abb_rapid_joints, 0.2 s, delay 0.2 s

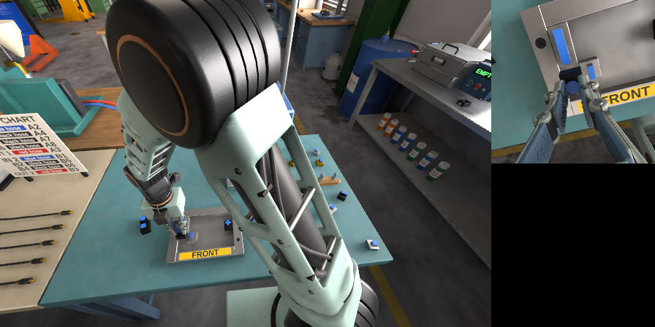R joints -51 27 -1 118 0 36 48, 302 321 101, 0 -1 -100, 3 -100 1, 17. Torso joints 415. Base. Camera 0 128 702, 69 -6 -72, -8 -100 0
MoveAbsJ [-50.6,26.7,-0.9,117.9,0.4,35.8,47.7], vmax, fine, tool0;
g_MoveTo 16.9;
Set_torso [415.1];
Set_base [0.0,0.0,0.0];

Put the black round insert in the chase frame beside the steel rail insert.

MoveAbsJ [-50.6,27.6,-0.7,118.0,0.3,34.8,47.5], vmax, fine, tool0;
g_MoveTo 7.6;
Set_base [-0.1,0.2,0.0];
